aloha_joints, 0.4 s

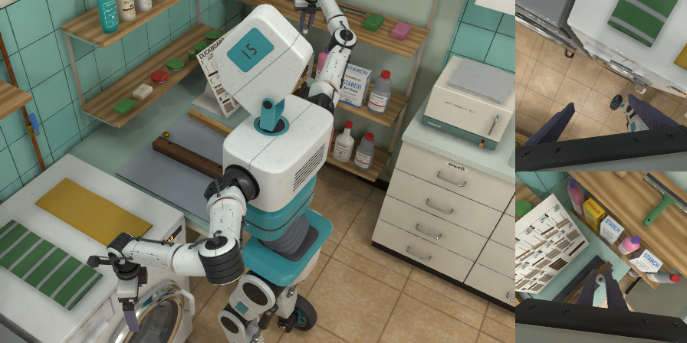R joints 139 73 -122 44 -98 93 16, 403 -766 1145, 19 -24 -95, -77 -63 0, 21. L joints 55 135 -78 130 100 -64 35, 150 517 947, 0 0 -100, 64 -77 -1, 128. Torso joints 388. Base. Camera -519 990 2254, 38 -60 -71, -82 -57 5
[0.958, 2.365, -1.369, 2.273, 1.750, -1.118, 0.612, 1.00, 2.430, 1.269, -2.128, 0.762, -1.706, 1.626, 0.282, 0.16, 0.388, 0.000, 0.000, 0.000]

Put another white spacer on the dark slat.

[0.958, 2.365, -1.369, 2.273, 1.750, -1.118, 0.611, 1.00, 2.417, 1.287, -2.127, 0.785, -1.707, 1.610, 0.292, 0.00, 0.388, 0.000, 0.000, 0.000]
